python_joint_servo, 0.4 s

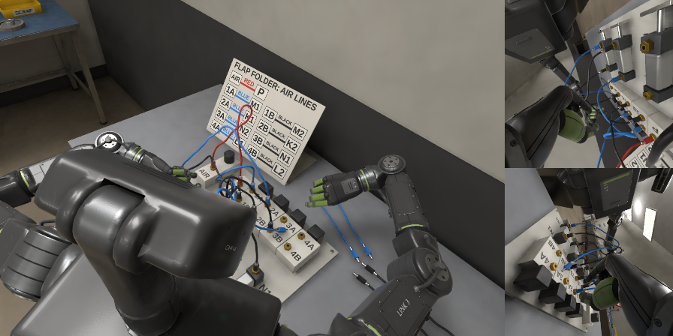R joints 71 31 -65 51 133 -101 -133, 517 -131 131, 7 64 -76, -82 47 32, 11, tips 15 28 125, 15 65 125, 6 44 74, -10 40 66, -22 39 59. L joints 24 71 -28 114 -39 56 29, 409 178 189, 65 -68 -34, 72 69 1, 11, tips 15 -28 124, 15 -66 125, 6 -43 74, -10 -40 66, -21 -39 60. Torso joints 418. Base. Camera -80 -143 826, 67 22 -71, 37 -93 6
right.servo_j([1.233, 0.535, -1.143, 0.894, 2.328, -1.760, -2.315])
right.gripper.move(0.011)
right.move_thumb(0.015, 0.028, 0.125)
right.move_index(0.015, 0.065, 0.125)
right.move_middle(0.006, 0.044, 0.074)
right.move_ring(-0.010, 0.040, 0.066)
right.move_little(-0.022, 0.039, 0.059)
left.servo_j([0.424, 1.246, -0.489, 1.998, -0.687, 0.981, 0.506])
left.gripper.move(0.011)
left.move_thumb(0.015, -0.028, 0.124)
left.move_index(0.015, -0.066, 0.125)
left.move_middle(0.006, -0.043, 0.074)
left.move_ring(-0.010, -0.040, 0.066)
left.move_little(-0.021, -0.039, 0.060)
torso.move(0.418)
base.move(0.000, 0.000, 0.000)

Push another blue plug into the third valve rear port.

right.servo_j([1.294, 0.488, -1.191, 0.952, 2.193, -1.834, -2.417])
right.move_index(0.015, 0.064, 0.125)
right.move_middle(0.006, 0.043, 0.074)
right.move_little(-0.021, 0.039, 0.059)
left.move_index(0.015, -0.065, 0.125)
left.move_middle(0.006, -0.044, 0.074)
